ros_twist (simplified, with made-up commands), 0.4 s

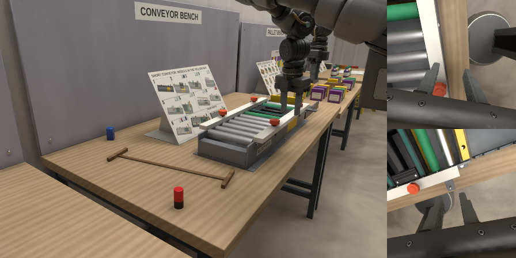R 410 -340 1046, 0 0 -100, 0 -100 0, 30. L 360 14 973, -1 -12 -99, -97 23 -2, 44. Base. Camera 6 923 1214, 63 -70 -33, -74 -67 1

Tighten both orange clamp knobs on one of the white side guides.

right_twist: {linear: {x: 0.005, y: 0.051, z: -0.030}, angular: {x: 0.00, y: 0.00, z: 0.93}}
right_gripper: {position: 0.048}
left_twist: {linear: {x: 0.009, y: 0.018, z: 0.002}, angular: {x: 0.04, y: 0.11, z: 1.03}}
left_gripper: {position: 0.048}
cmd_vel: {linear: {x: 0.000, y: 0.000}, angular: {z: 0.000}}
